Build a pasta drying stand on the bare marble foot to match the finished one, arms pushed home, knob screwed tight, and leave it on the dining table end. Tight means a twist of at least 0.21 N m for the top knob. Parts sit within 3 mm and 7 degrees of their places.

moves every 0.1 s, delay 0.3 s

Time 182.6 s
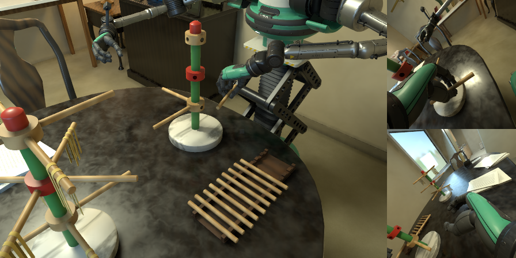C537 R428599489569525432430500429030t515524624i524569626m506569625r490540567l479539559e478583590 L528621459485599508584517448007t515464625i523441625m506442625r490458556l478458551e636563421

L494505511500512500500
L497505506
L499505502500502500500
hold
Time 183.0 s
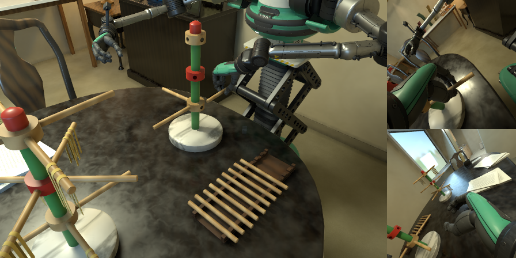C537 R428599489569525432430500429030t515524624i524569626m506569625r490540567l479539559e478583590 L524621466489599509569514429007t515464625i523441625m506442625r490458556l478458551e625564419

hold
hold
hold
L501505499
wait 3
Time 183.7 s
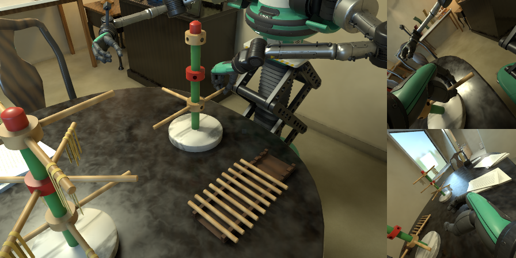C537 R428599489569525432430500429030t515524624i524569626m506569625r490540567l479539559e478583590 L524621467489599510566514427007t515464625i523441625m506442625r490458556l478458551e622564419

L498505499499501500500
L497505498499502501500
L496504497499502501500
L497505497
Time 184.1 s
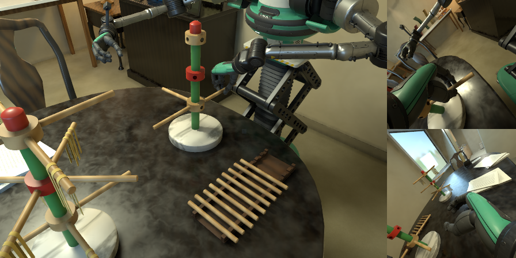C537 R428599489569525432430500429030t515524624i524569626m506569625r490540567l479539559e478583590 L524622467489599510566514427007t515464625i523441625m506442625r490458556l478458551e623564419

L497505497t499489496m500505498r500499500
L497505497
L497504497
L497504497
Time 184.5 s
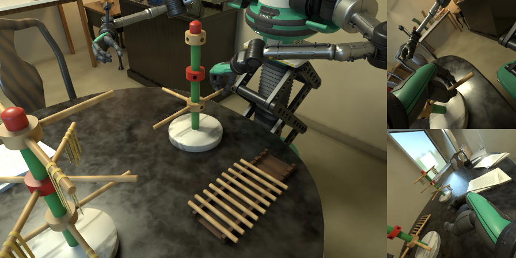C537 R428599489569525432430500429030t515524624i524569626m506569625r490540567l479539559e478583590 L522622466489599509565514425007t515464624i523441625m506442625r490458556l478458551e621565419

hold
hold
Lt502496499i500501500
hold
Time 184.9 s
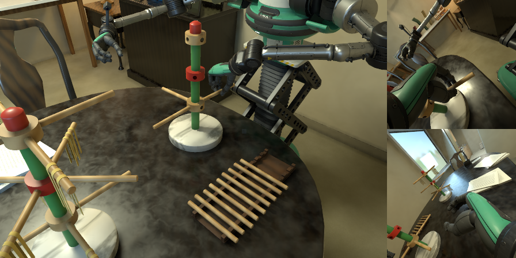C537 R428599489569525432430500429030t515524624i524569626m506569625r490540567l479539559e478583590 L521622465489599509565514425001t514459623i523444624m506444624r490457556l478458551e620565419

Lt501504503i501500502m500502502r500503510l501503509
L501505501t500503503
L502508504500498500500t500501502i501503501m500503501
L504511507500496500500t500501500m500501500
